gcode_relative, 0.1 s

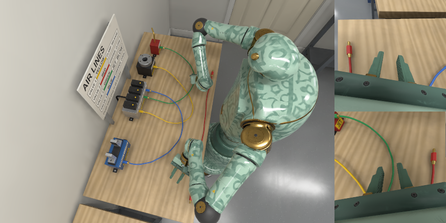R 332 -234 73, 28 -68 -68, -93 -37 0, 30. L 322 412 83, 28 68 -68, 93 -36 2, 30. Base. Camera 300 517 1147, 13 -39 -91, -97 -24 -4

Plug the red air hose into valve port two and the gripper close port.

T1 G91 G1 X-13.2 Y-7.5 Z-4.5 A0.1 B0.1 C-4.0 S30.4
T2 G91 G1 X-13.4 Y0.4 Z-3.5 A0.0 B0.1 C3.8 S30.4
